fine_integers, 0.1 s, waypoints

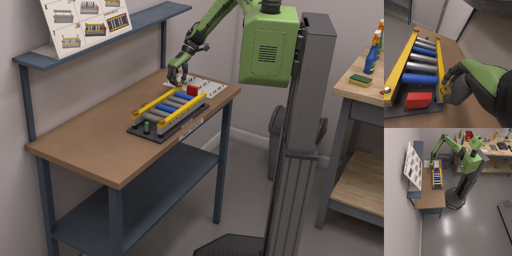R 393 -393 88, -5 14 -99, 76 65 6, 21, tips 9 25 124, 29 61 125, 5 60 125, -10 43 55. Base. Camera 129 1562 964, 8 -87 -49, -99 -12 5
39318,-39276,8780,-12650,-27600,-1658,2094,934,2470,12385,2857,6112,12549,523,6017,12473,-982,4332,5547,0,0,0

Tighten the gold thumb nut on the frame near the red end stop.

39102,-39121,8777,-12583,-27599,-1685,2990,1236,1975,12379,2858,6967,12540,516,6857,12462,-981,4236,5747,-5,0,-6
